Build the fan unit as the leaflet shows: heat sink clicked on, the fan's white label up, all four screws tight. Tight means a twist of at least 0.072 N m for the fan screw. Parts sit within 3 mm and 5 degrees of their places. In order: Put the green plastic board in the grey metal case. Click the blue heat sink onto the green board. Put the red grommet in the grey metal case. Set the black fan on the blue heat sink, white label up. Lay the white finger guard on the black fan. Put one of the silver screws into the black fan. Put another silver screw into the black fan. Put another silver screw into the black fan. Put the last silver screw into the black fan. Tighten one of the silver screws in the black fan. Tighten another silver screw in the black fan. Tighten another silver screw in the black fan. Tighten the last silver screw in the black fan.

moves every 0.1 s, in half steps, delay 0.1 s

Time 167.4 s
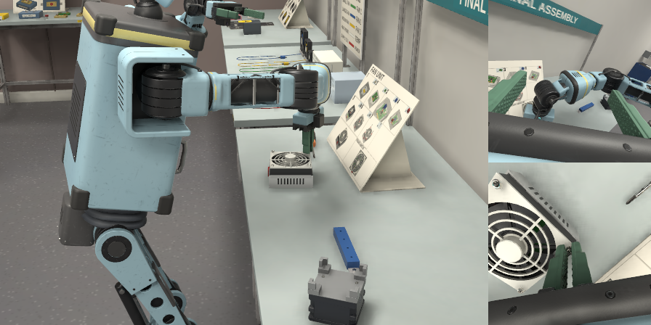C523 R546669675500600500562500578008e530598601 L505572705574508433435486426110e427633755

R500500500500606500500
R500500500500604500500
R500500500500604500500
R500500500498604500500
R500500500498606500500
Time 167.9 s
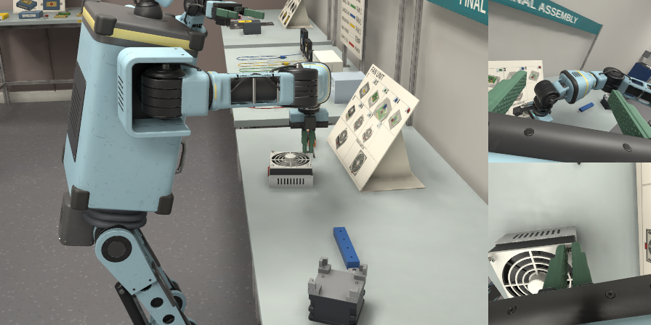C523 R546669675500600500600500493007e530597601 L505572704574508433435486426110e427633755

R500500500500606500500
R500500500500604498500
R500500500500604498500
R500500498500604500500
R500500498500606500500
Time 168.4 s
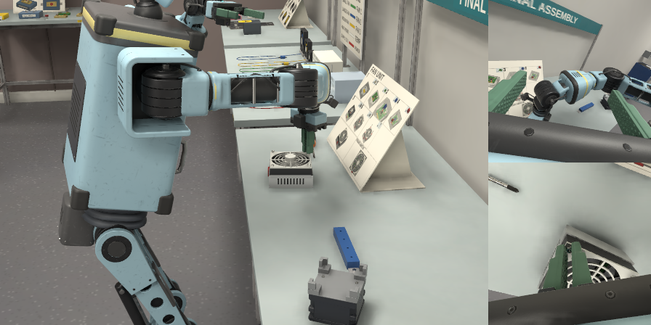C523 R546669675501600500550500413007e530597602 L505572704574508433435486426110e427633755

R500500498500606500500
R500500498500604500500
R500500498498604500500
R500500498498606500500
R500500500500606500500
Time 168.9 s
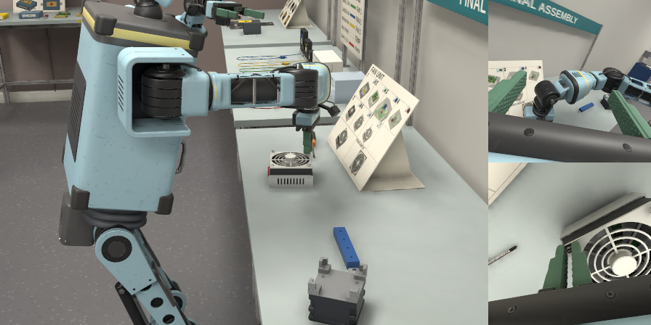C523 R546669675501600500456500410008e530598601 L505572704574508433435486426110e427633755

R500500500500606500500
R500500500500598500500
R500500500500562500500
hold
hold
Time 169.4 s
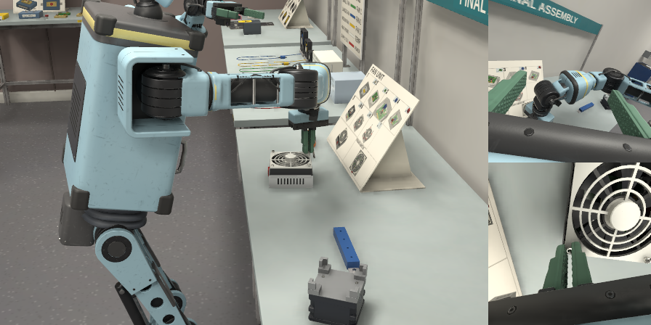C523 R546669675501600500403501474007e530598601 L505572704574508433435486426110e427633755

hold
R500500500500500500510
R500500500500500500507
hold
hold
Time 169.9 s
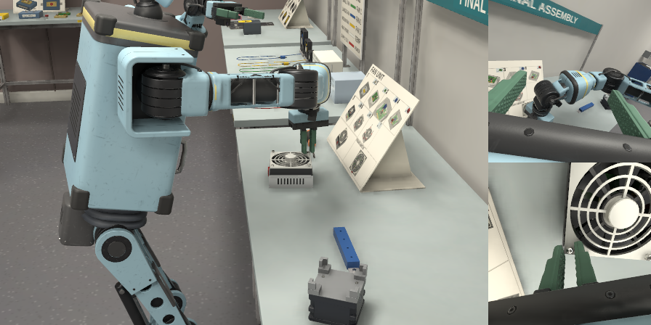C523 R546669675501600500403501476014e530598601 L505572704574508433435486426110e427633755

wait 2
R500500500500454500500
R500500500500408500500
R500500500500390500500
R500500500500396500500
R500500500500434500500
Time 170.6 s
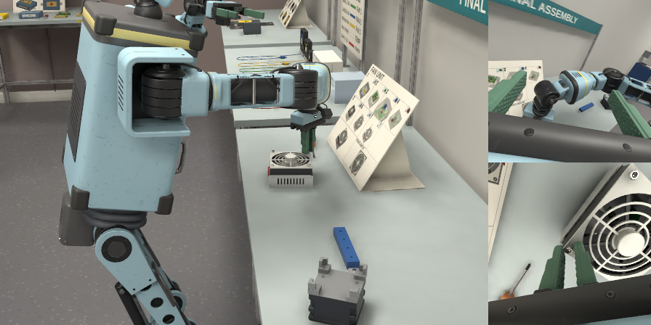C523 R546669675501600500437500423014e530598601 L505572704574508433435486426110e427633755

hold
R500500500500496500500
R500500500500500500486
hold
hold
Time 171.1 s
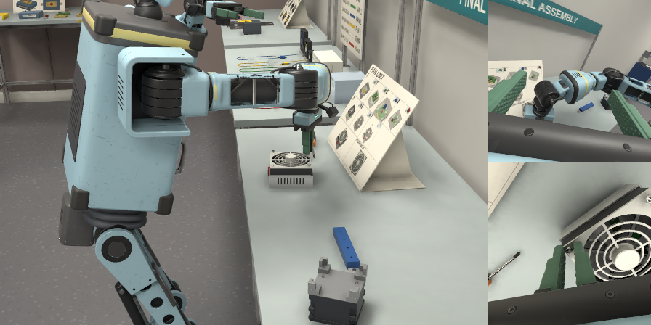C523 R546669675501600500453500412008e530598601 L505572704574508433435486426110e427633755

hold
R500500500500508500500
R500500500500546500500e500492502
R500500500500588500500
R500500500500608500500
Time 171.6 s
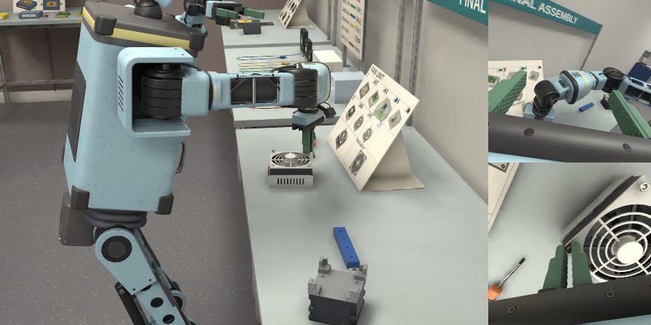C523 R546669675501600500434500425008e530597602 L505572704574508433435486426110e427633755

R500500500500604500500
R500500500500566500500
hold
R500500500500504500500
hold
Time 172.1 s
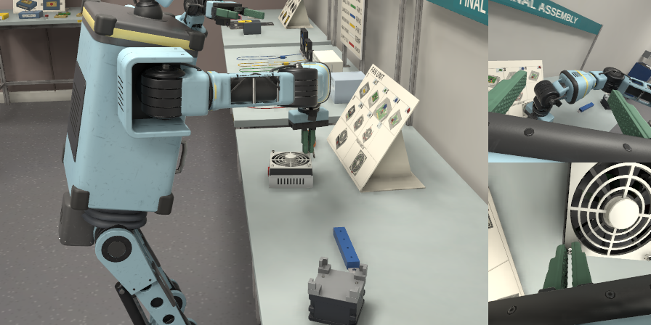C523 R546669675501600500403501475007e530597602 L505572704574508433435486426110e427633755

R500500500500500500510
R500500500500500500507
hold
hold
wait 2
R500490500500476500500
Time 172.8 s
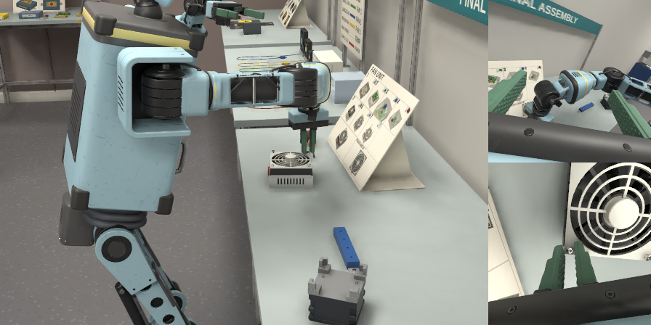C523 R546669675501600500403501475014e530597602 L505572704574508433435486426110e427633755

R500482500500448500500
R500480500500424500500
R500486500500406500504
R500490498500398500500
R500494494500396500500
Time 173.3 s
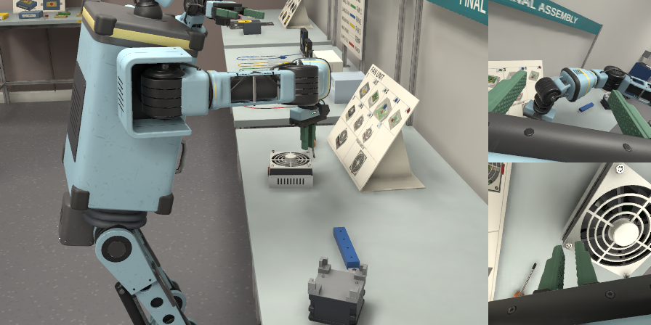C523 R546665675501600500429500430018e530595601 L505572704574508433435486426110e427633755

R499494490500396500500
R499496486500396500500
R497496482500396500500
R498498478500396500500
R498498476500396500500
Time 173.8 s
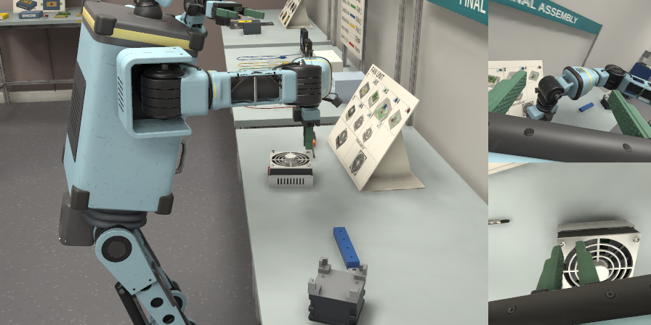C523 R545664672501600500518500402018e532594597 L505572704574508433435486426110e427633755

R498498472498398500500
R498498470498398500500
R498500468500396502500
R498500466500396502500
R496500466500396500500e508490469
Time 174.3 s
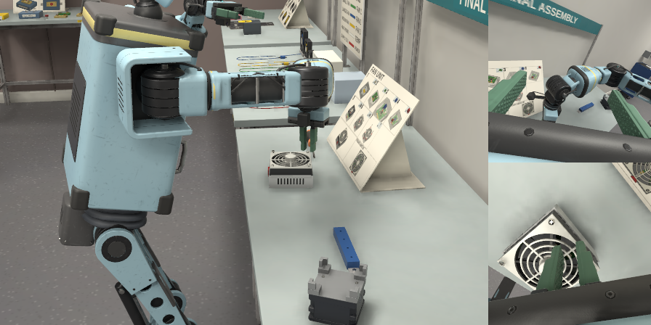C523 R545664664501600500591499459018e535594589 L505572704574508433435486426110e427633755

R496500468500396500500
R498500468498396500500
R498504470498396500500
R498502472500396502500
R498502474500398502500
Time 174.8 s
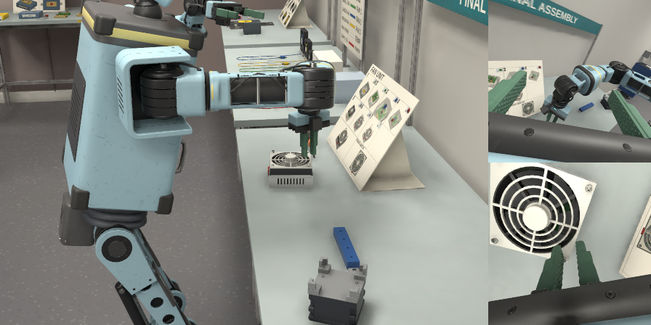C523 R544664656501600500585499553018e537592581 L505572704574508433435486426110e427633755

R498502478500396500500
R497502482500396500500
R499502486498396500500
R501504488498396500500e502494494
R498506494500396502500e502494496
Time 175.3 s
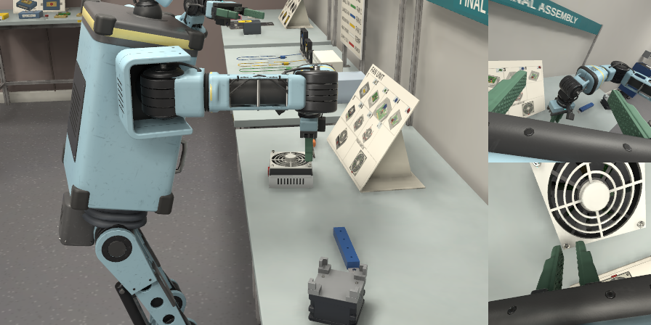C523 R544664650501600500505500600018e537592575 L505572704574508433435486426110e427633755

R498508496500398502500
R500508500500402500500
R500510500500420500500
R500508500500442500500
R500504500500470500500
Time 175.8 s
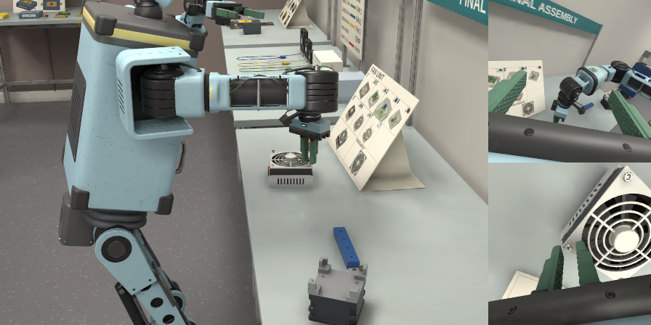C523 R543666649501600500425500566018e538592574 L505572704574508433435486426110e427633755

hold
hold
R502506500500486500500
R502512500500474500482
R500510500500480500500
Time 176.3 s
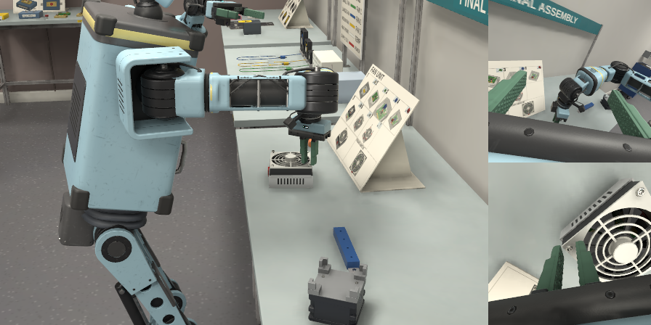C523 R544667649501600500415500552018e538593574 L505572704574508433435486426110e427633755

hold
hold
R500502500500508500500
R500502500500546500500
R500502500500588500500
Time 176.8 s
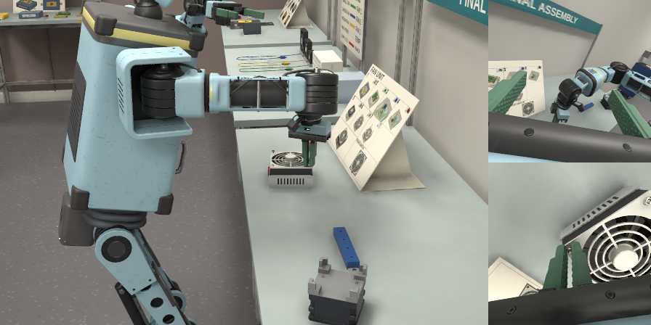C523 R544668649501600500411500546007e538593574 L505572704574508433435486426110e427633755

R500502500500610500500e500498502
R500502500500614500500
R500502500500612500500
R502502500500612500500
R502502500500612500500
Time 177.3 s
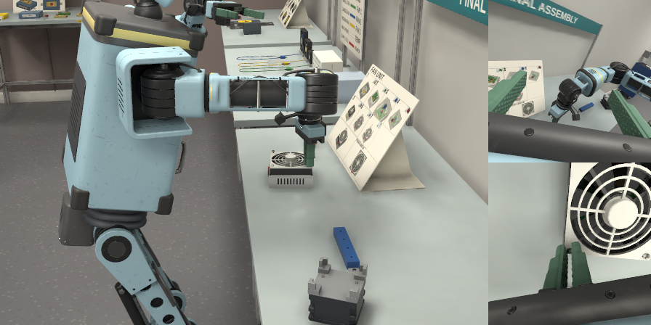C523 R544668649501600500485500599007e538594575 L505572704574508433435486426110e427633755

R502502500500612500500
R502502500500614500500
R500502500500612500500
R500502498500612500500e500498500
R500502498500612500500
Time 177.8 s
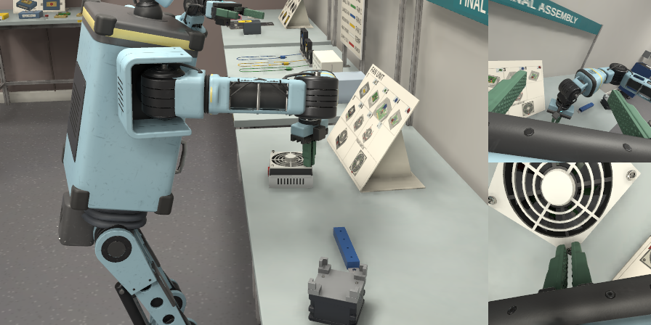C523 R544669649500600500578500563007e537595574 L505572704574508433435486426110e427633755

R500502498500612500500
R500502498498612500500
R500502498498612500500
R500502498500612500500
R500502498500612500500
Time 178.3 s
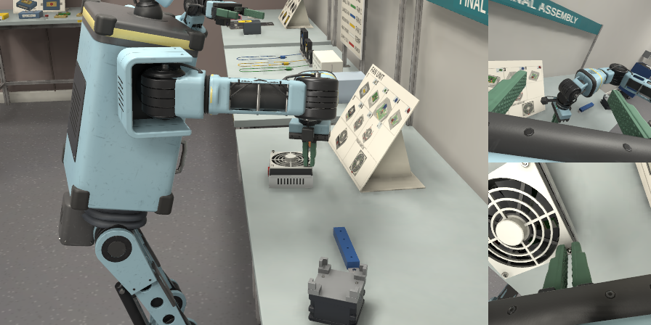C523 R544669649501600500593499464007e537596574 L505572704574508433435486426110e427633755

R500502498500612500500
R500502500500612500500e500502502
R498502500500612500500
R498502500500612500500
R498502500500612500500
